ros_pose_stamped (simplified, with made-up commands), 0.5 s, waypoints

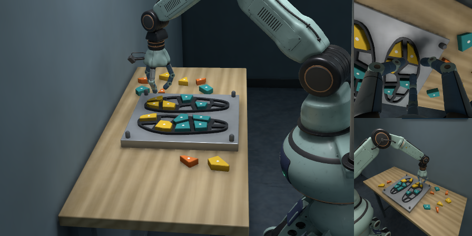R 512 -276 96, 2 0 -100, -20 -98 0, 39, tips 0 -27 147, 24 13 146, -24 14 146. Base. Camera 235 1237 784, 12 -87 -47, -99 -12 -4
pose: {position: {x: 0.5125, y: -0.2757, z: 0.0960}, orientation: {x: -0.995, y: 0.102, z: -0.012, w: 0.001}}
gripper: {position: 0.0385}
thumb: {thumb_x: 0.0000, thumb_y: -0.0273, thumb_z: 0.1465}
index: {index_x: 0.0236, index_y: 0.0133, index_z: 0.1460}
middle: {middle_x: -0.0235, middle_y: 0.0139, middle_z: 0.1462}
base: {forward: 0.0000, left: 0.0000, turn_left: 0.000}

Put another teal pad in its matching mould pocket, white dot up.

pose: {position: {x: 0.5124, y: -0.2761, z: 0.0959}, orientation: {x: -0.995, y: 0.102, z: -0.012, w: 0.001}}
gripper: {position: 0.0383}
thumb: {thumb_x: 0.0000, thumb_y: -0.0276, thumb_z: 0.1466}
index: {index_x: 0.0229, index_y: 0.0132, index_z: 0.1459}
middle: {middle_x: -0.0236, middle_y: 0.0141, middle_z: 0.1461}
base: {forward: -0.0024, left: -0.0356, turn_left: -0.001}
